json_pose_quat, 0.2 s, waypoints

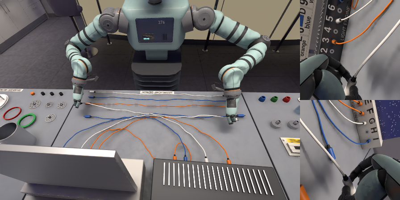R 403 -394 53, 6 -42 -90, 99 15 0, 3, tips 15 27 90, 15 49 92, 5 37 53. L 465 364 54, 11 42 -90, -96 28 2, 4, tips 15 -27 90, 16 -49 92, 5 -38 53. Base. Camera 857 60 634, -65 -10 -75, -8 99 -6
{"right": {"position": [0.403, -0.394, 0.053], "rotation": [0.166, 0.637, 0.739, -0.143], "gripper": 0.003, "thumb": [0.015, 0.027, 0.090], "index": [0.015, 0.049, 0.092], "middle": [0.005, 0.037, 0.053]}, "left": {"position": [0.465, 0.364, 0.054], "rotation": [0.174, -0.585, 0.780, 0.141], "gripper": 0.004, "thumb": [0.015, -0.027, 0.090], "index": [0.016, -0.049, 0.092], "middle": [0.005, -0.038, 0.053]}, "base": [0.000, 0.000, 0.000]}

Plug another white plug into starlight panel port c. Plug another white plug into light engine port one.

{"right": {"position": [0.411, -0.380, 0.063], "rotation": [0.172, 0.597, 0.772, -0.135], "gripper": 0.000, "thumb": [0.015, 0.032, 0.089], "index": [0.016, 0.044, 0.090], "middle": [0.005, 0.038, 0.053]}, "left": {"position": [0.470, 0.362, 0.064], "rotation": [0.178, -0.549, 0.805, 0.139], "gripper": 0.000, "thumb": [0.016, -0.031, 0.088], "index": [0.016, -0.045, 0.090]}}
